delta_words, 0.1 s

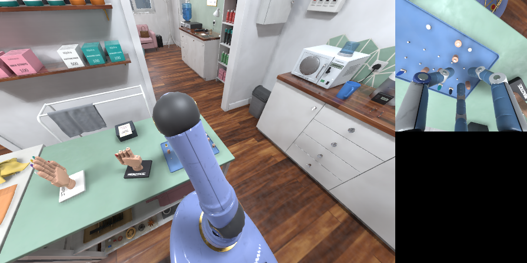R -98 626 466, 0 100 -1, -92 -1 -40, 31, tips 0 -24 146, 20 12 147, -21 12 147. Base. Camera 731, 0 72 69, 100 0 0

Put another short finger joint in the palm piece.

R right 18 down 26 away 8 ccw 1 open 1t500500500i500501500m500501500
